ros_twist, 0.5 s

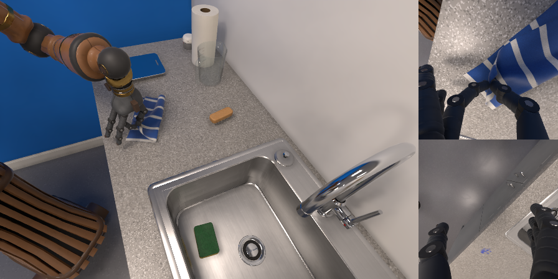R 700 -238 1136, 0 0 -100, 0 100 0, 126, tips 0 -75 145, 23 74 147, 0 74 147, -23 74 147. L 399 370 954, 0 0 -100, 38 92 0, 0, tips 0 12 145, 23 -89 140, 0 -4 147, -23 -78 145. Camera 766 7 1507, -16 58 -80, 93 35 6

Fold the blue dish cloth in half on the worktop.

right_twist: {linear: {x: 0.000, y: 0.000, z: 0.000}, angular: {x: 0.00, y: 0.00, z: 0.00}}
right_gripper: {position: 0.126}
right_thumb: {thumb_x: 0.000, thumb_y: 0.000, thumb_z: 0.000}
right_index: {index_x: 0.000, index_y: 0.000, index_z: 0.000}
right_middle: {middle_x: 0.000, middle_y: 0.000, middle_z: 0.000}
right_ring: {ring_x: 0.000, ring_y: 0.000, ring_z: 0.000}
left_twist: {linear: {x: 0.000, y: -0.019, z: 0.001}, angular: {x: 0.00, y: 0.00, z: 0.00}}
left_gripper: {position: 0.000}
left_thumb: {thumb_x: 0.000, thumb_y: 0.000, thumb_z: 0.000}
left_index: {index_x: 0.000, index_y: 0.000, index_z: 0.000}
left_middle: {middle_x: 0.000, middle_y: 0.000, middle_z: 0.000}
left_ring: {ring_x: 0.000, ring_y: 0.000, ring_z: 0.000}
